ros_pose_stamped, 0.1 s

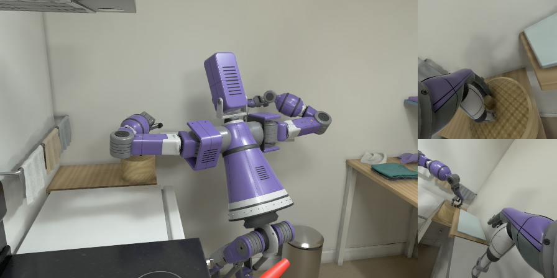R 353 -198 294, 31 35 -88, 59 66 47, 96, tips 15 -12 123, 21 106 124, 4 106 125, -13 107 122. L 488 309 141, 6 2 -100, -99 -12 -7, 38, tips 15 -19 124, 24 -71 125, 6 -72 125, -10 -40 66. Base. Camera -1124 892 724, 81 -51 -29, -53 -85 2
right_pose: {position: {x: 0.3529, y: -0.1984, z: 0.2938}, orientation: {x: 0.349, y: 0.906, z: 0.225, w: 0.086}}
right_gripper: {position: 0.0960}
right_thumb: {thumb_x: 0.0150, thumb_y: -0.0120, thumb_z: 0.1231}
right_index: {index_x: 0.0211, index_y: 0.1057, index_z: 0.1242}
right_middle: {middle_x: 0.0040, middle_y: 0.1062, middle_z: 0.1253}
right_ring: {ring_x: -0.0125, ring_y: 0.1067, ring_z: 0.1216}
left_pose: {position: {x: 0.4882, y: 0.3094, z: 0.1406}, orientation: {x: -0.749, y: 0.661, z: -0.017, w: 0.029}}
left_gripper: {position: 0.0377}
left_thumb: {thumb_x: 0.0149, thumb_y: -0.0191, thumb_z: 0.1242}
left_index: {index_x: 0.0235, index_y: -0.0715, index_z: 0.1248}
left_middle: {middle_x: 0.0063, middle_y: -0.0721, middle_z: 0.1249}
left_ring: {ring_x: -0.0099, ring_y: -0.0403, ring_z: 0.0660}
base: {forward: 0.0000, left: 0.0000, turn_left: 0.000}

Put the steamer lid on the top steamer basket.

left_pose: {position: {x: 0.4882, y: 0.3094, z: 0.1546}, orientation: {x: -0.749, y: 0.661, z: -0.018, w: 0.029}}
left_gripper: {position: 0.0366}
left_thumb: {thumb_x: 0.0149, thumb_y: -0.0197, thumb_z: 0.1247}
left_index: {index_x: 0.0235, index_y: -0.0716, index_z: 0.1248}
left_middle: {middle_x: 0.0063, middle_y: -0.0722, middle_z: 0.1249}
left_ring: {ring_x: -0.0099, ring_y: -0.0402, ring_z: 0.0655}
